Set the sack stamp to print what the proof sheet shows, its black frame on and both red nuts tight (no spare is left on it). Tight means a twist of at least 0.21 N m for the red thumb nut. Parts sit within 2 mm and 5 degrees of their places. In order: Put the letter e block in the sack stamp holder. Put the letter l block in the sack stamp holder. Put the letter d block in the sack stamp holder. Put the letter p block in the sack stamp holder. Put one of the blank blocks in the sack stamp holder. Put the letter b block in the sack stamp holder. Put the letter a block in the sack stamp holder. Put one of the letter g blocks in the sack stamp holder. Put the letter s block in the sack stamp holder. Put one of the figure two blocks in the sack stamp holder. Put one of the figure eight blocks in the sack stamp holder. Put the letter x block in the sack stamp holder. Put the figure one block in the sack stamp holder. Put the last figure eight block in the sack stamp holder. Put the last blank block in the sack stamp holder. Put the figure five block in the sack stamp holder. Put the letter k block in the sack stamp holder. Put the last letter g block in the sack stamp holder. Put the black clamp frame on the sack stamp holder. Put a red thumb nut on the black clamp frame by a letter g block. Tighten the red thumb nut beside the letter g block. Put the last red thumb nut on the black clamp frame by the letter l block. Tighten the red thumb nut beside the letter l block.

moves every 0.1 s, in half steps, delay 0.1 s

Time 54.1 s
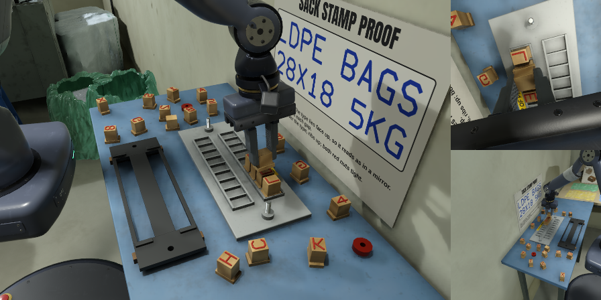C537 R517599377512599491409507459025e448484374

R473502577495504492500
R482502550498502496500
R489500531499500497500
R495498513
hold
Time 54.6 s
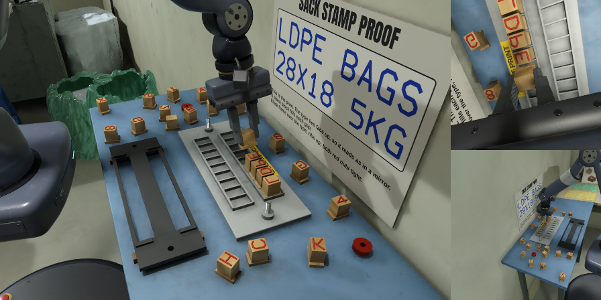C537 R511599393517598487409511461025e444482383

hold
R498514499
R499530502
R501534503498500499500
R503532502
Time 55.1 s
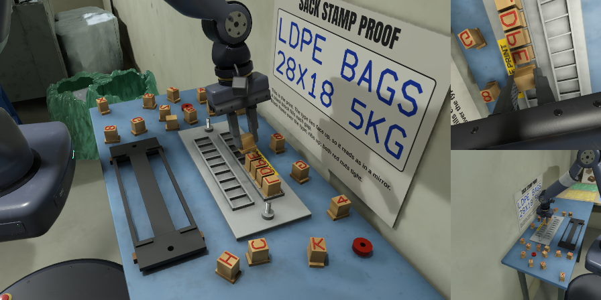C537 R511604393517598487409511461025e445484384

R501524498
R498516499
R496506500
R493504500502500501500
R497506498509500512500
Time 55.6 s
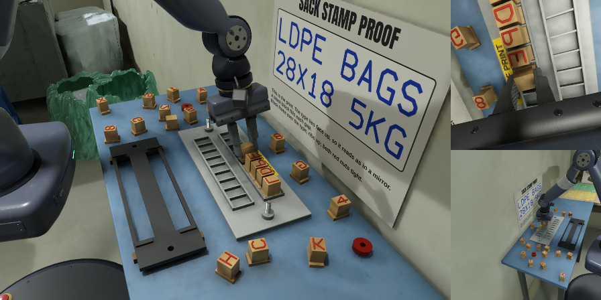C537 R511609394517598487409511461025e449487386

R499510497516500521500
R501510498513500517500
hold
hold
hold
